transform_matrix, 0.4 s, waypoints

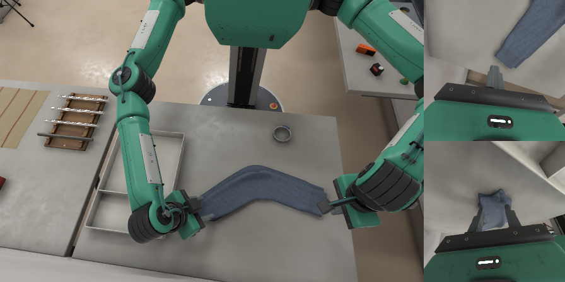R 729 -77 835, -37 43 -82, -76 -65 0, 48. L 696 265 889, 1 1 -100, -98 -22 -1, 0. Base. Camera 864 -13 1514, -46 -10 -88, -15 99 -3
right matrix: 0.532 -0.761 -0.372 0.729 -0.628 -0.649 0.430 -0.077 -0.568 0.004 -0.823 0.835; gripper: 0.048
left matrix: 0.219 -0.976 0.006 0.696 -0.976 -0.219 0.005 0.265 -0.004 -0.007 -1.000 0.889; gripper: 0.000
base: 0.000 0.000 0.000

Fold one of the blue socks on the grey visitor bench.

right matrix: 0.532 -0.761 -0.372 0.728 -0.623 -0.649 0.437 -0.075 -0.574 0.000 -0.819 0.819
left matrix: 0.218 -0.976 0.004 0.696 -0.976 -0.218 0.006 0.265 -0.005 -0.005 -1.000 0.889
